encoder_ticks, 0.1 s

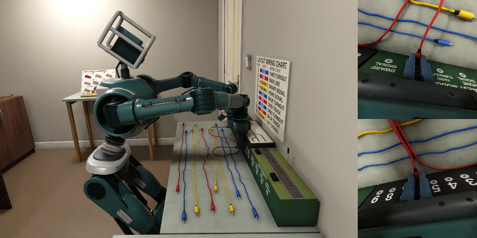R joints 99 10 -109 70 -75 77 -123, 527 -26 52, -1 0 -100, 0 100 0, 11. L joints 95 44 -101 84 -85 83 -141, 525 257 51, -1 -1 -100, 0 100 -1, 11. Torso joints 306. Base. Camera 324 -1049 508, -6 95 -30, 100 5 -5
3174,2159,807,2850,1193,2924,652,11,3125,2551,895,3004,1079,2988,449,11,306,0,0,2048

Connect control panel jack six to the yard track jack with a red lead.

3166,2151,807,2825,1191,2922,638,0,3122,2542,896,2985,1075,2984,441,0,306,0,0,2048
